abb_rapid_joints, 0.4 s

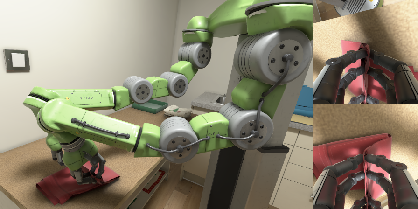R joints -20 38 33 20 120 139 -75, 567 -51 67, -25 -20 -95, -72 -62 32, 0, tips 18 -9 145, 18 7 143, -18 8 144, -18 -7 143. L joints -12 6 53 44 132 157 -9, 487 39 66, -29 -24 -93, 70 61 -38, 0, tips 19 9 145, 18 -5 144, -18 -7 144, -18 5 144. Torso joints 703. Base. Camera 417 529 466, -23 -93 -28, -97 21 10
T_ROB_R: MoveAbsJ [-19.9,38.1,33.2,20.1,119.9,139.4,-75.4], vmax, fine, tool0;
T_ROB_R: g_MoveTo 0.0;
T_ROB_R: Set_thumb [18.2,-8.9,144.6];
T_ROB_R: Set_index [18.4,6.6,143.0];
T_ROB_R: Set_middle [-18.4,7.7,143.7];
T_ROB_R: Set_ring [-18.4,-6.8,143.4];
T_ROB_L: MoveAbsJ [-11.6,6.3,52.6,44.5,131.8,156.6,-8.5], vmax, fine, tool0;
T_ROB_L: g_MoveTo 0.0;
T_ROB_L: Set_thumb [18.8,8.7,145.2];
T_ROB_L: Set_index [18.4,-5.4,143.6];
T_ROB_L: Set_middle [-18.4,-6.6,144.4];
T_ROB_L: Set_ring [-18.4,5.4,143.7];
Set_torso [702.6];
Set_base [0.0,0.0,0.0];

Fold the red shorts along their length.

T_ROB_R: MoveAbsJ [-20.3,43.9,23.1,21.6,124.3,133.6,-70.5], vmax, fine, tool0;
T_ROB_R: Set_thumb [18.2,8.1,135.3];
T_ROB_R: Set_index [18.4,-16.5,130.1];
T_ROB_R: Set_middle [-18.4,-17.0,129.6];
T_ROB_R: Set_ring [-18.4,17.2,129.4];
T_ROB_L: MoveAbsJ [-10.5,9.4,46.8,45.0,134.7,152.4,-7.1], vmax, fine, tool0;
T_ROB_L: Set_thumb [18.7,-9.7,134.7];
T_ROB_L: Set_index [18.4,18.9,129.2];
T_ROB_L: Set_middle [-18.4,18.9,129.1];
T_ROB_L: Set_ring [-18.4,-19.0,129.5];
Set_base [0.1,0.1,0.0];
